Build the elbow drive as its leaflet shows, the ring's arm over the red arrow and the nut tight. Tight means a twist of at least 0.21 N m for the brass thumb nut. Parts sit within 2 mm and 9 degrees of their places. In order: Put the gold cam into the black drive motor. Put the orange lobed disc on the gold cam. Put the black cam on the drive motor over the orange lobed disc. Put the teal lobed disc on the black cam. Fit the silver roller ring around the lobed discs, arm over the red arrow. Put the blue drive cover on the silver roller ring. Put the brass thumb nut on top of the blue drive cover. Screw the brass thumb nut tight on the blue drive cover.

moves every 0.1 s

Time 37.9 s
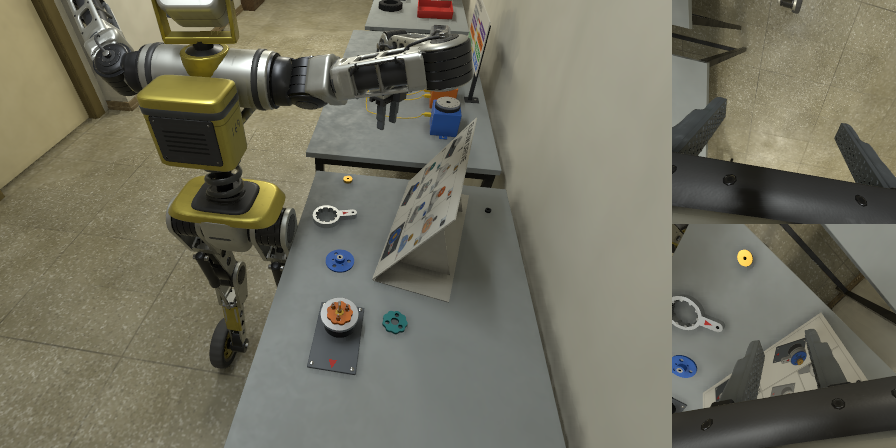C545 R535644494500600500570500572042e549573425 L402585532500600500401500516110e338564528

hold
hold
R506496497500502500500
R513492494500505500500
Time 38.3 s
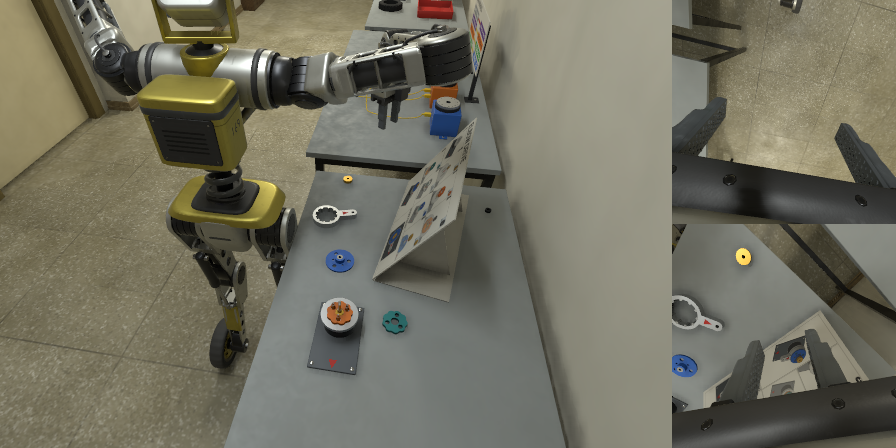C545 R537643493500600500571500570042e548570425 L402585532500600500401500516110e338564528

R523485490500509500500
R531480487500512500500
R537477484500514500500
R540476483500515500500
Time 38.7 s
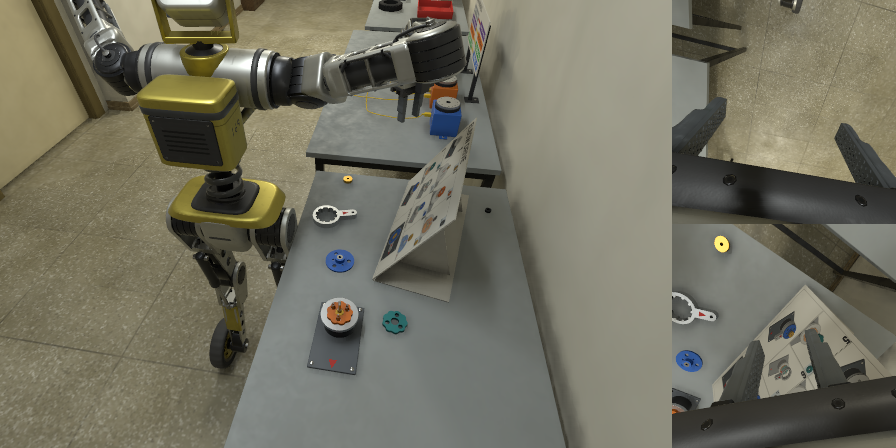C545 R550634487500600500583500556042e542565418 L402585532500600500401500516110e338564528

R542477482500515500500
R543479481500515500500
R544480480499515500500
R545482480499515500500
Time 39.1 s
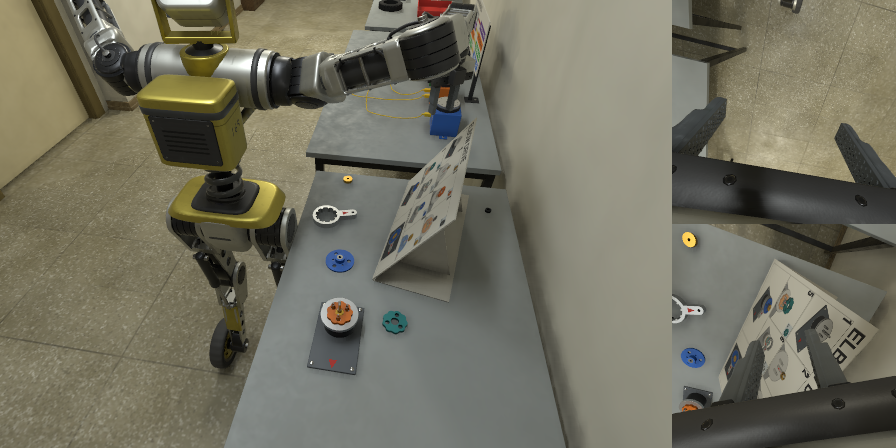C545 R567626480500600500592500538042e538563414 L402585532500600500401500516110e338564528

R546485480500515500500
R546489480500515499500
R547494480499513499500
R547498481499511500500
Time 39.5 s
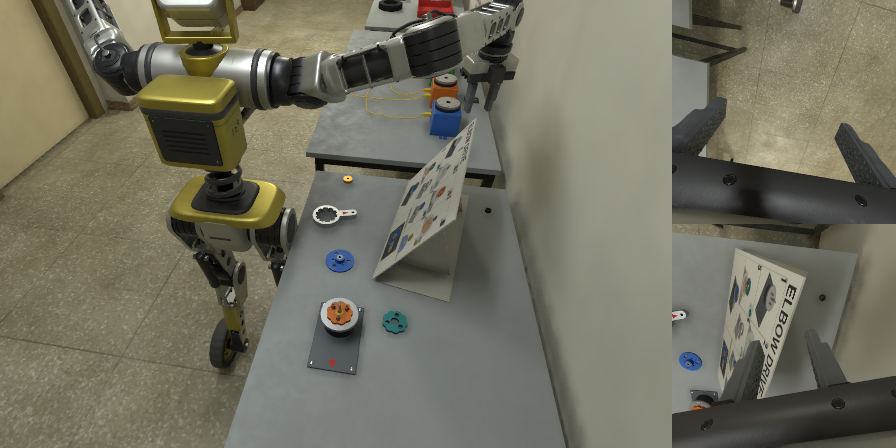C545 R590620470499600500599501515042e540563417 L402585532500600500401500516110e338564528

R546507481500506500500
R543516481
R536528483
R529539487500500499500
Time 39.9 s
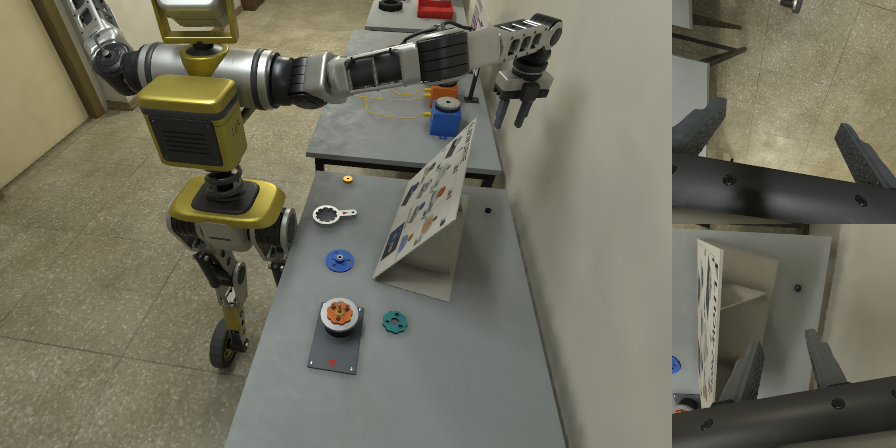C545 R607629462499600501599501511042e546569422 L402585532500600500401500516110e338564528

R520546493502500499500
R513550497504499499500
R506551499504499500500
R502552501504500500500
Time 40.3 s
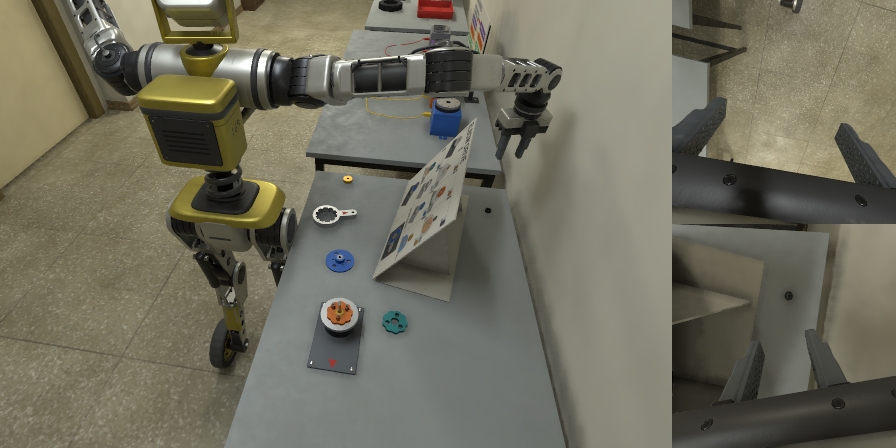C545 R611648461499600505599501512042e550577424 L402585532500600500401500516110e338564528

R500552502505500500500
R499552502505500500500
R499551501504500500500
R499549501503500500500
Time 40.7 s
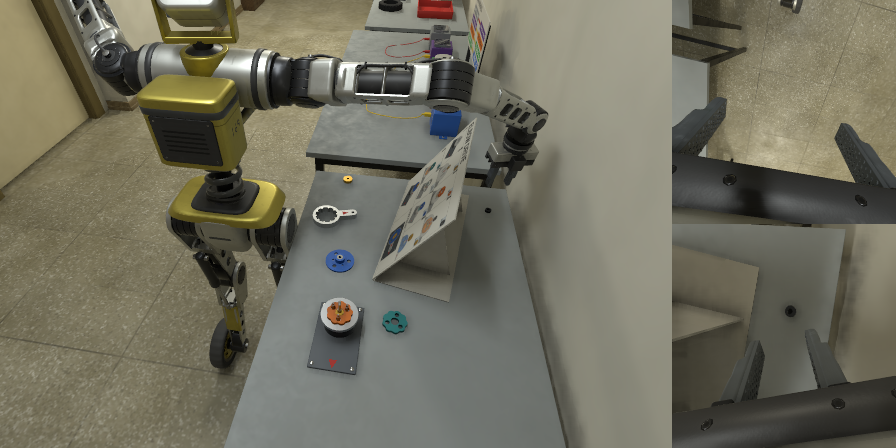C545 R611673462498599512599500512042e553584428 L402585532500600500401500516110e338564528

R499542501502500500500
R500532500
R500520500
R500511500
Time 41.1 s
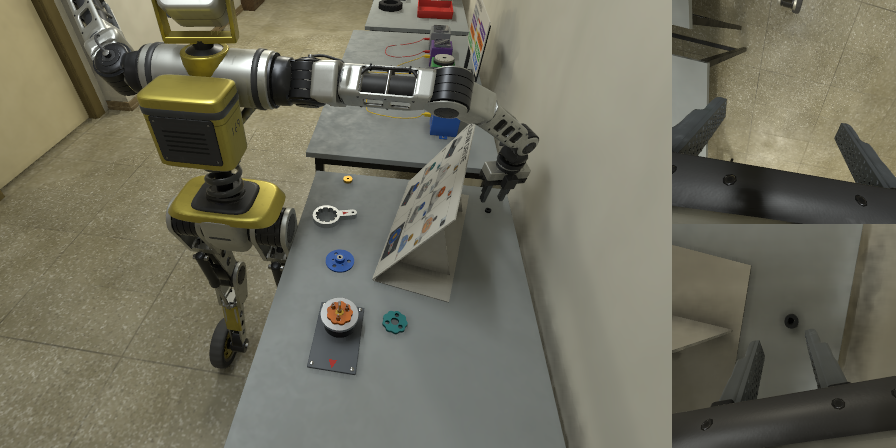C545 R611686462498599514599500512042e556590433 L402585532500600500401500516110e338564528

R500505500
hold
hold
R501505501
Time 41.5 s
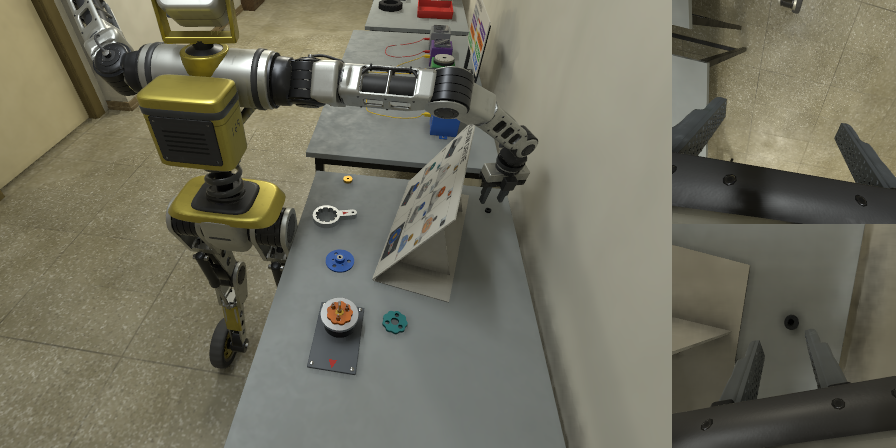C545 R611687462498599514599500512042e556591434 L402585532500600500401500516110e338564528

R502511501500501500500
R504518502500502500500
R506522502500502500500
R504520502
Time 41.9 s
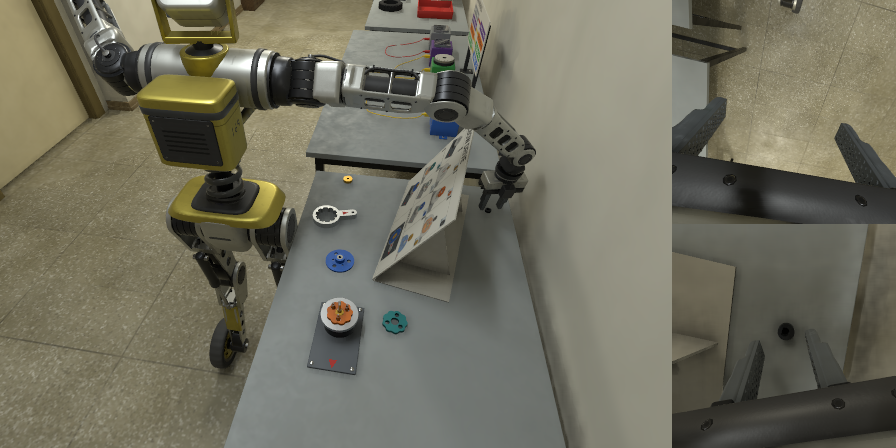C545 R613695463498599514600500510042e558596440 L402585532500600500401500516110e338564528

R503516500
R501510499
R500506500
hold
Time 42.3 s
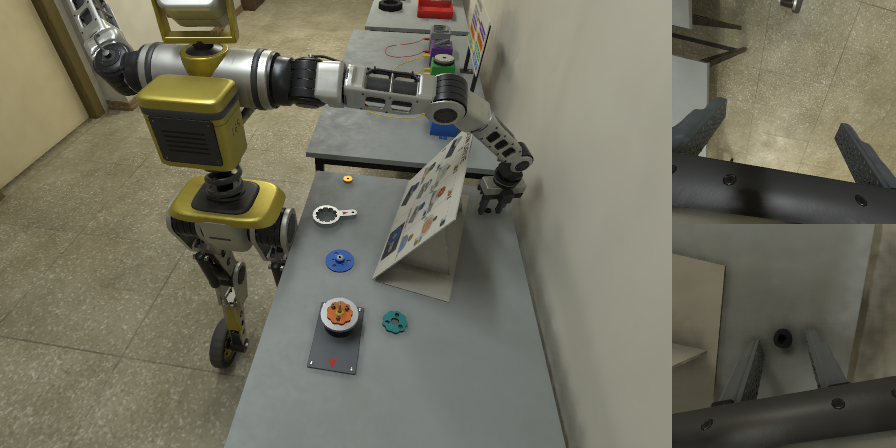C545 R613698463498599514600500510042e558600444 L402585532500600500401500516110e338564528

hold
R500500499500501500460
R500500500500501500460
R500500500500500500463
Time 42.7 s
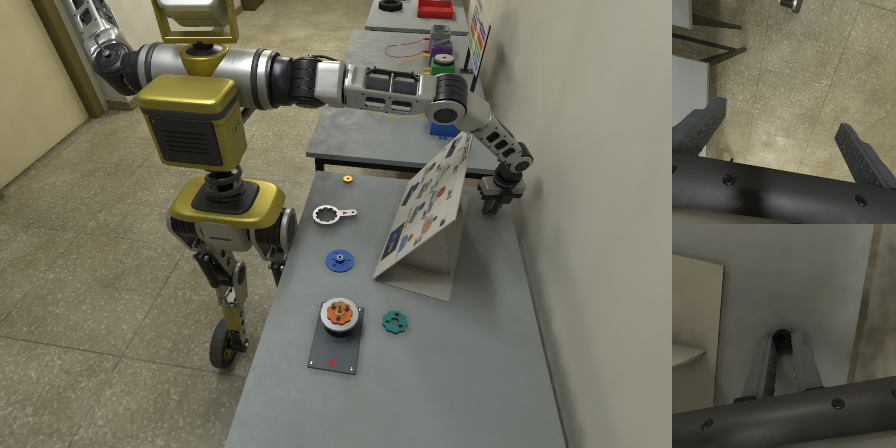C545 R613699463499599514600500509017e558600444 L402585532500600500401500516110e338564528

hold
hold
hold
R498495500
R496488500
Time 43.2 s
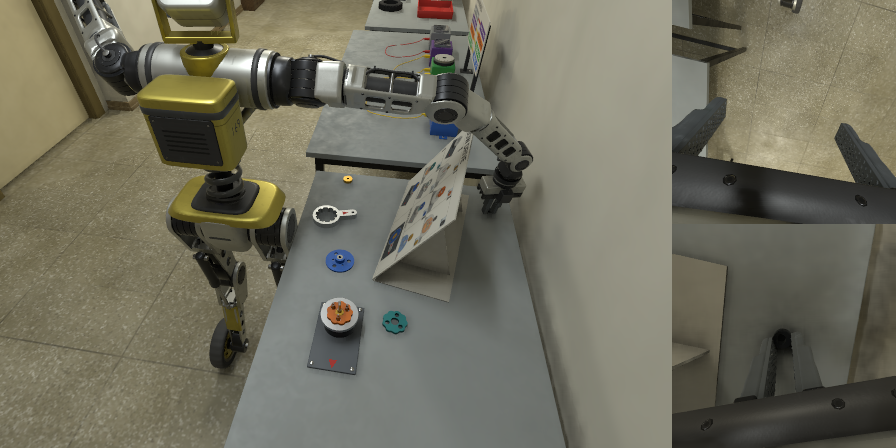C545 R613697463499599514600500509017e558599443 L402585532500600500401500516110e338564528

R495477501
R495466501e494482471
R497456500
R498450499
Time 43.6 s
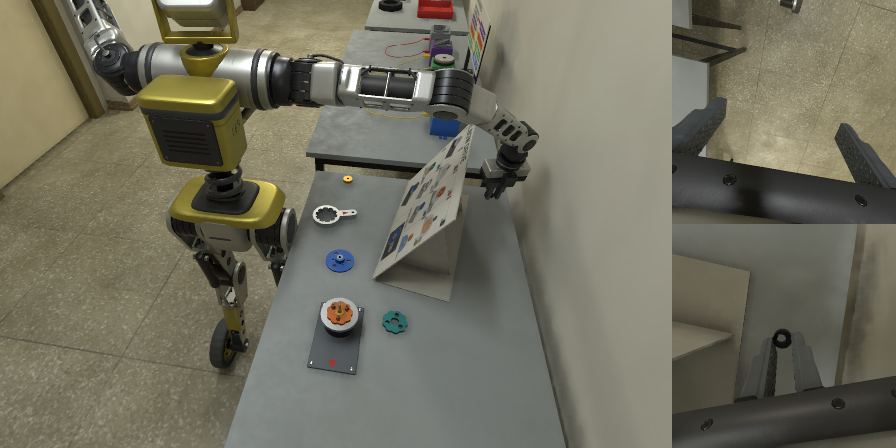C545 R611681463499599514600500509017e556591432 L402585532500600500401500516110e338564529

R500448499498500500500
R500448500496500500500
R500449500495500500500
R500449499496500500500
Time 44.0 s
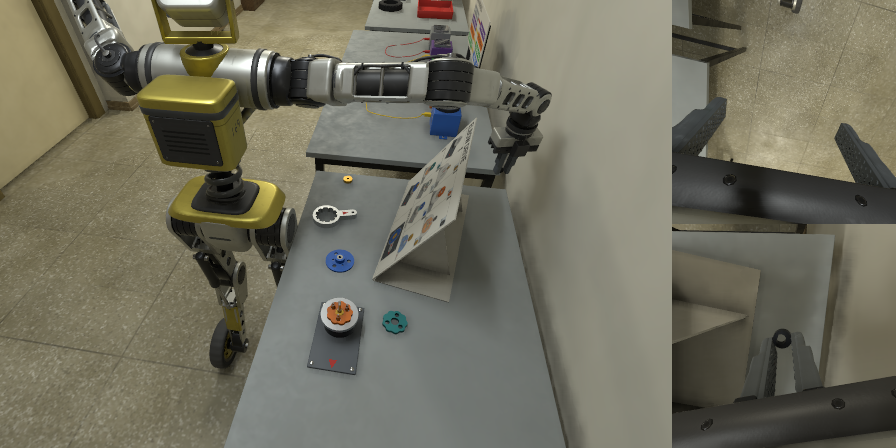C545 R611658463500600508600499509017e552582425 L402585532500600500401500516110e338564528

R500449499496500500500
R498449499495500500500e495488496
R494450501495500500500
R490451504496500500500
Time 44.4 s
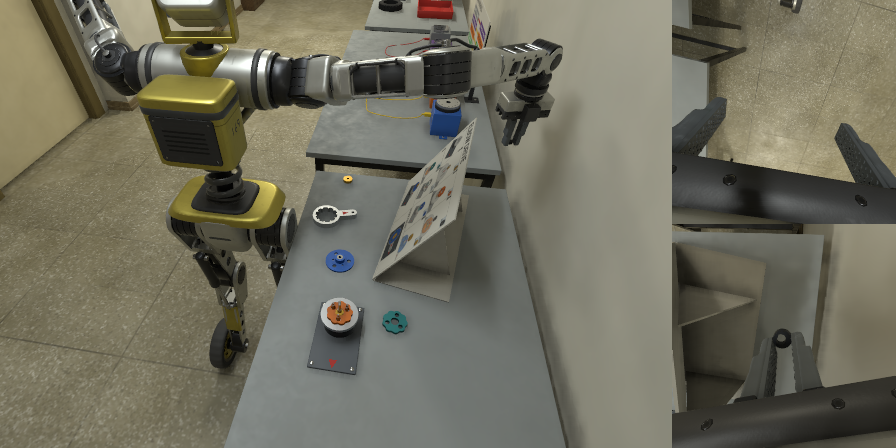C545 R610639462500600502600499509017e549576423 L402585532500600500401500516110e338564528

R482456507
R472462511
R463473515500499501500
R457484518500496501500
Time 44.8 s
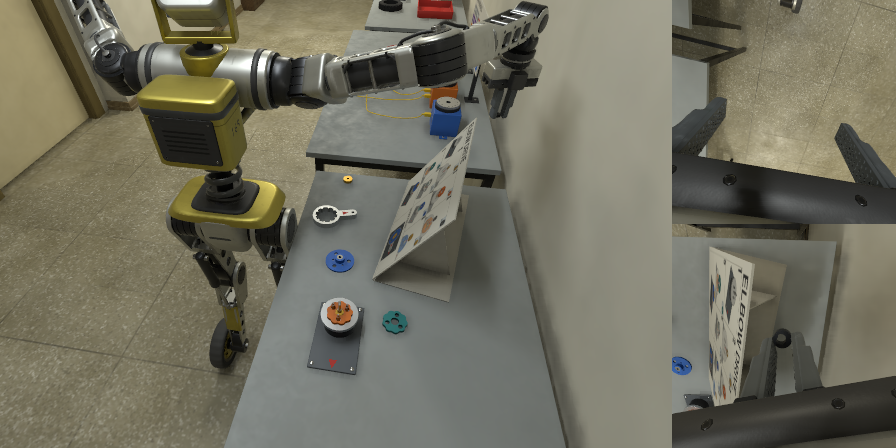C545 R597621468501600500599499510017e544568419 L402585532500600500401500516110e338564529

R454495519500491501500e489494487
R453502519500487501500e491498488
R452507520501485501500e493500490
R452511521501485501500
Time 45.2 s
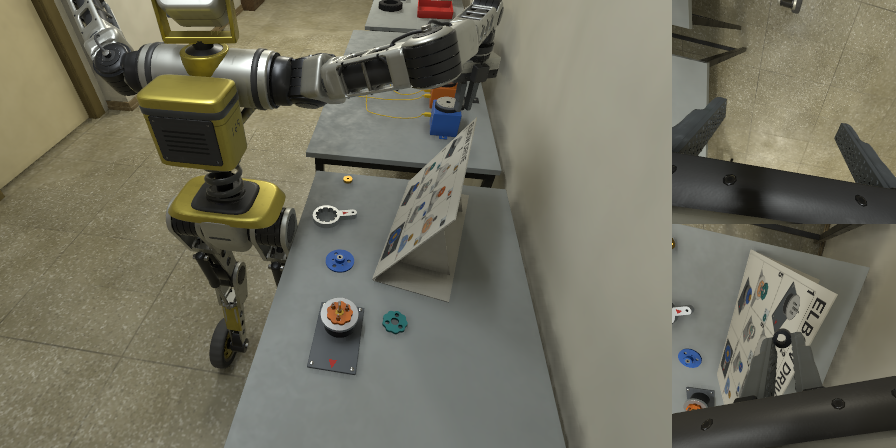C545 R576622476501600500596499529017e540566414 L402585532500600500401500516110e338564529

R453515520500484501500
R454517520500484501500
R455519520501484501500
R456521520501484501500
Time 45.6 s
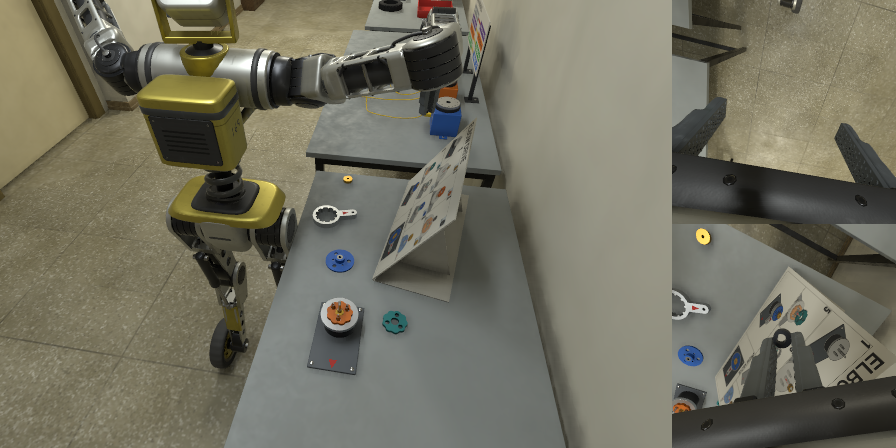C545 R556630484501600500586500551017e540567414 L402585532500600500401500516110e338564528

R456523519500485501500
R458523518500485500500
R463521515501487500500
R470516512501490501500
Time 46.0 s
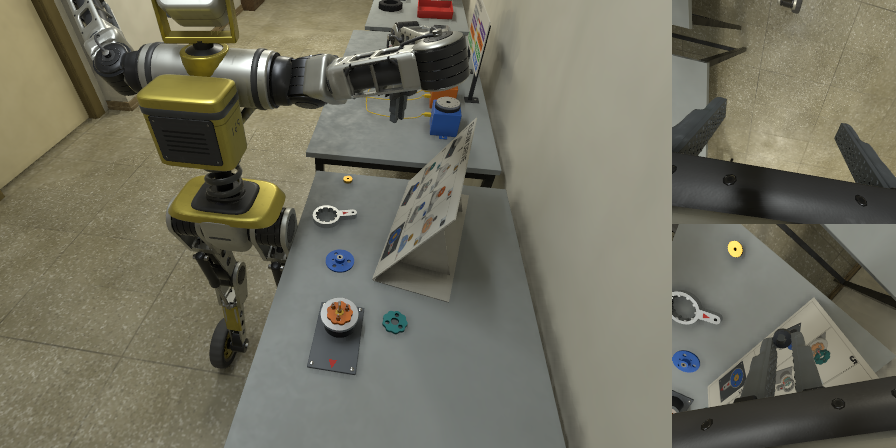C545 R539639491501600500574499567017e546570420 L402585532500600500401500516110e338564528

R480511508500493501500
R489506506500495500500
R495503503
hold
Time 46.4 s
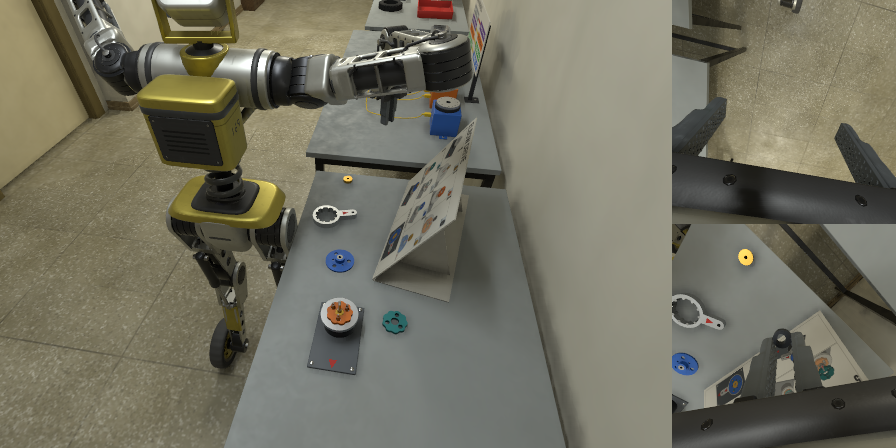C545 R535642494500600500570500572017e549572424 L402585532500600500401500516110e338564528

hold
hold
Re502508498
Re504516499
R500500500e505520499
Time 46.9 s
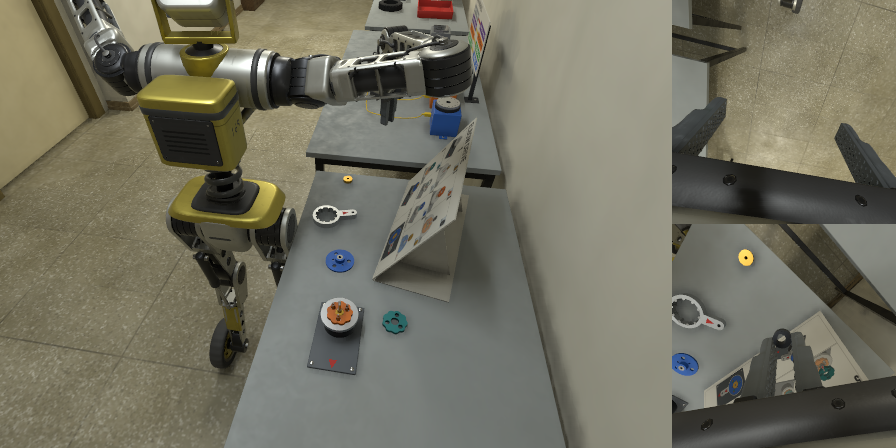C545 R535641494500600500570500572017e549576424 L402585532500600500401500516110e338564528

Re505521499
Re504519500
Re504519500
Re503517501
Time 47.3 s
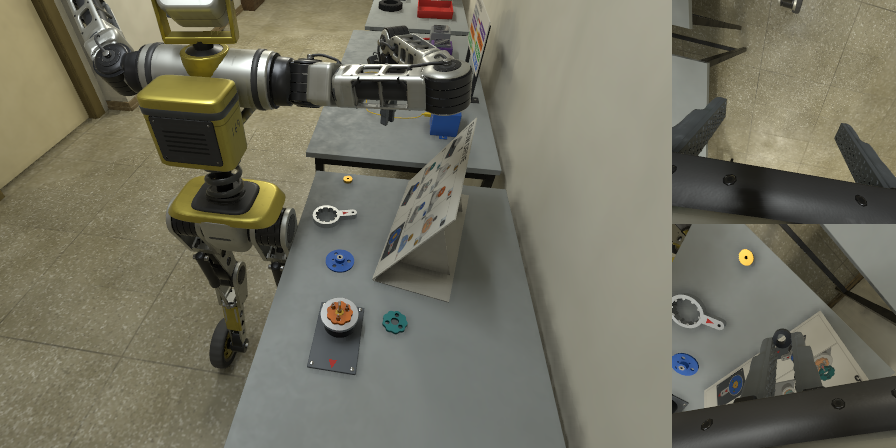C545 R535642494500600500570500572017e551584423 L402585532500600500401500516110e338564528

Re503518501
Re502516502
Re502514501
Re502515502
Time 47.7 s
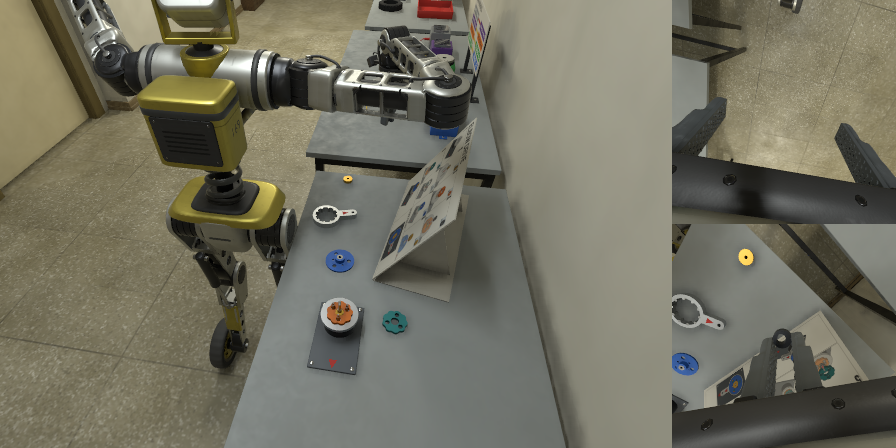C545 R535642493500600500570500572017e552591423 L402585532500600500401500516110e338564528

Re502514502
Re502513501
hold
hold
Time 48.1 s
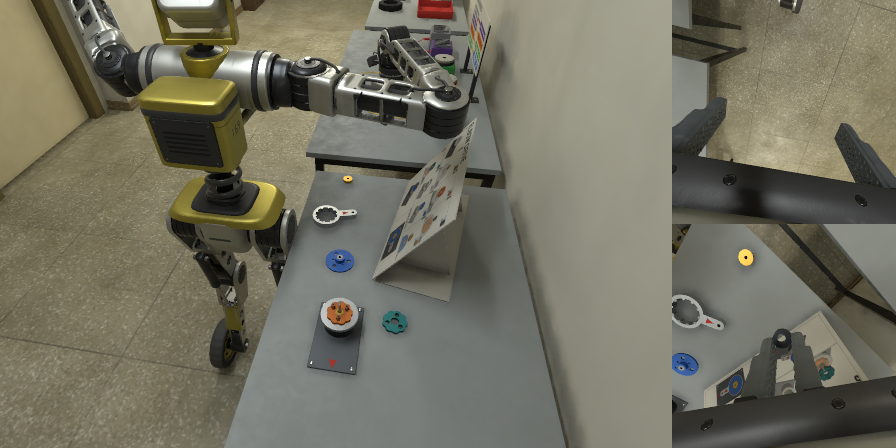C545 R535642494500600500570499572017e553596424 L402586532500600500401500516110e338564528

hold
hold
B498500498
B492500493
B483500485
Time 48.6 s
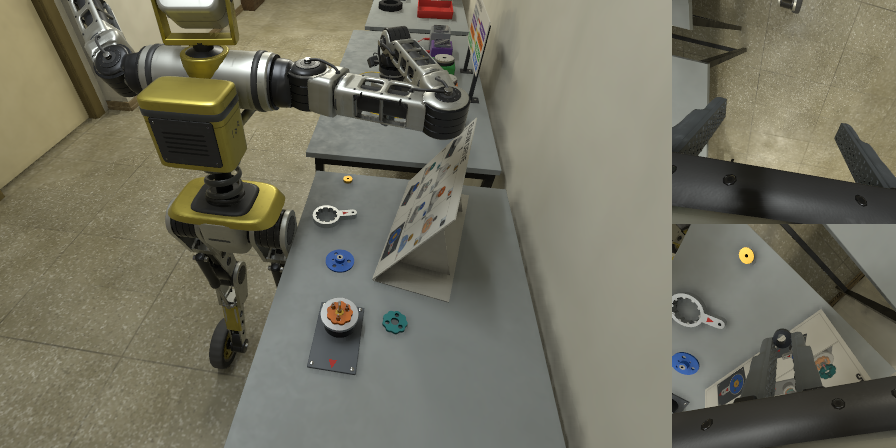C545 R535642492500600500570500571017e552596422 L402586532500600500401500517110e338564528

B474501477
B466501469
R500499498 B459501463
B453502456
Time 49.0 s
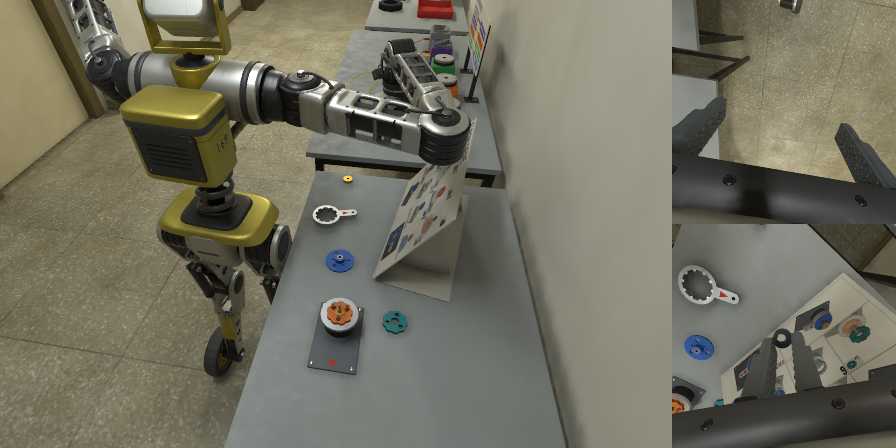C545 R536642468500600500576500565017e546596397 L406585520500600500403500525110e343564522

L501500499 B447503451
B441503446
B436503442
R500500499 B433503439
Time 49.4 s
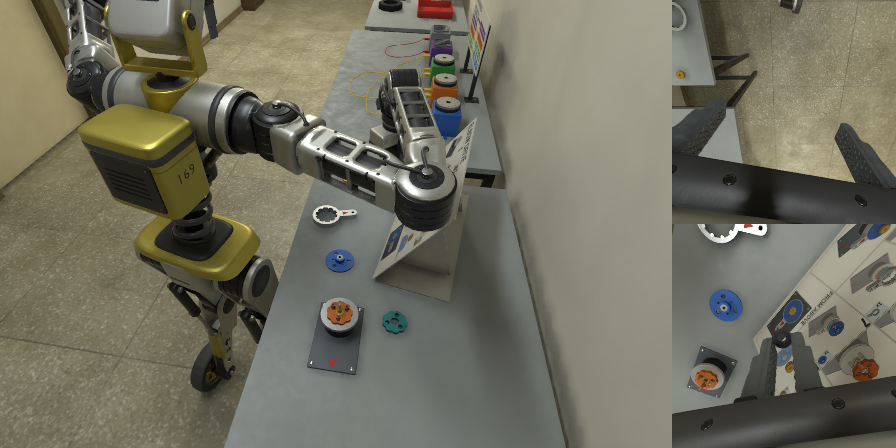C545 R531641426500600500586500552017e530596354 L412586498500600500409500540110e349564510

B432504437
B431504436
B430505435
B431504436
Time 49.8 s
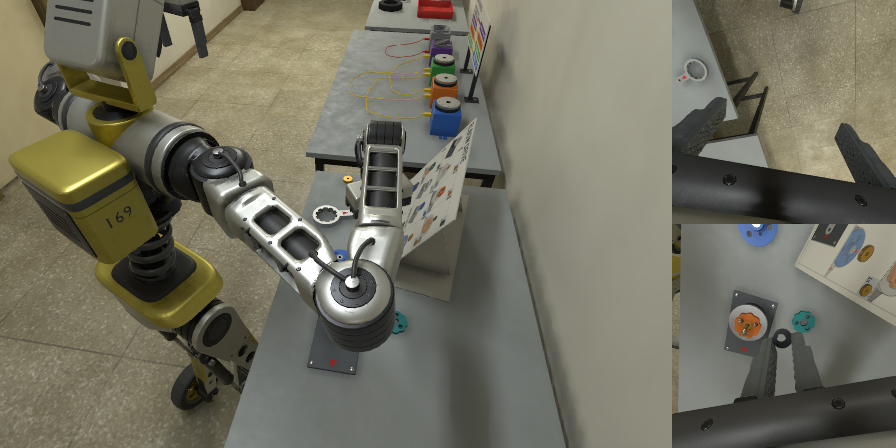C545 R517642377500600500594500534017e502596307 L414586471500600500418500557110e355564495

B433504439
B437503442
L500500501 B441503446
B446503450
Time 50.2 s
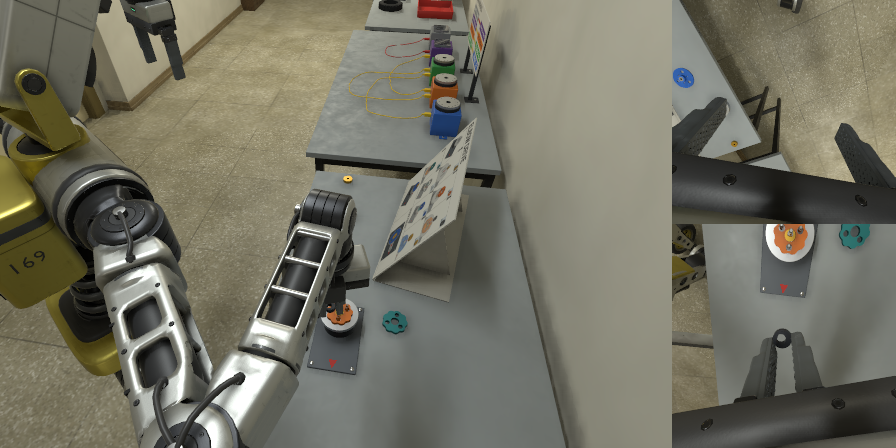C545 R498641340501600500598499519017e468596269 L411585448500600500428500570110e357564480

B452502456
R500500501 B459501462
B466501469
B474501476
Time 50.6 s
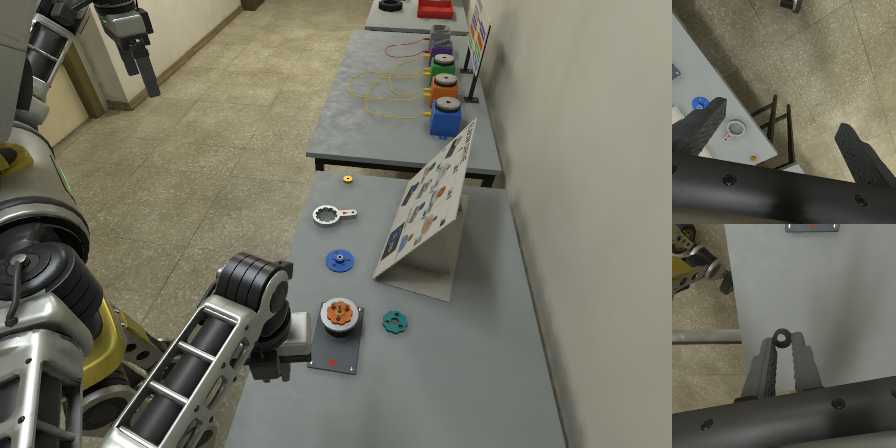C545 R477641310501600500600499505017e442596247 L406585429500600500438500579110e357564470

B483500484
R501500502 L500501502 B492500492
B501500493
B511500484
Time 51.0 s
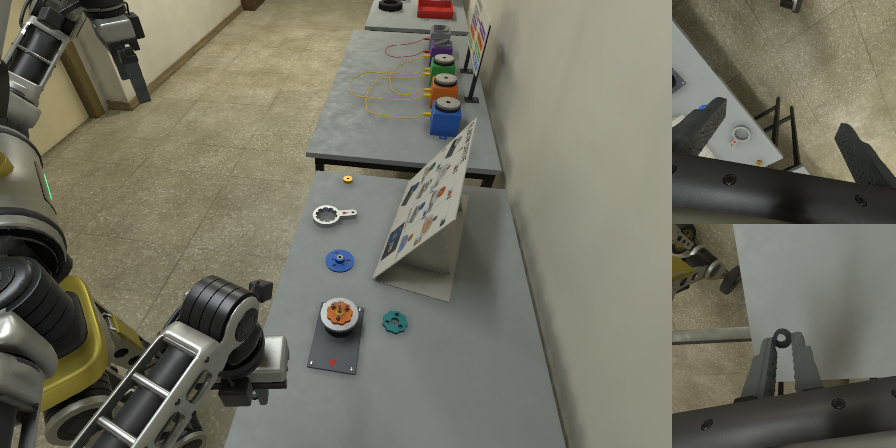C545 R472641304501600500600499501017e435596243 L405585426500600500441500581110e357564468

B522499469
B531498453
R501501499 L503500500 B539498441
B544498434
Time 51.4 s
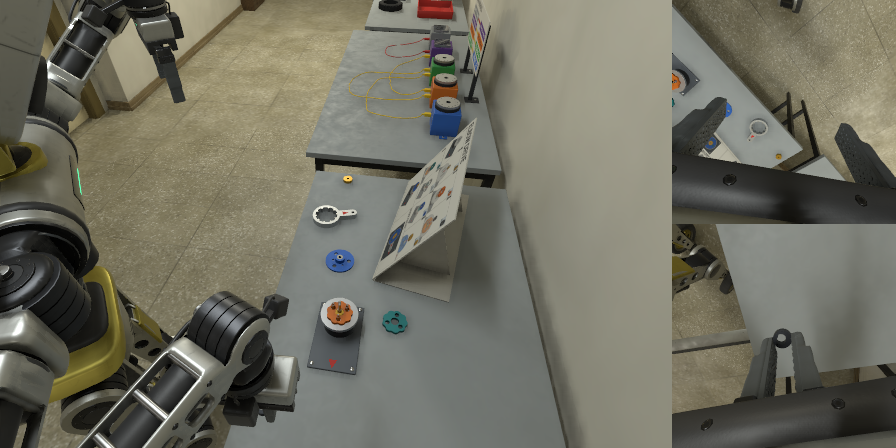C545 R475641297501600500599499488017e431596241 L425585427500600500452500588110e383564475

B547497430
B546497430
B543497434
B538498442
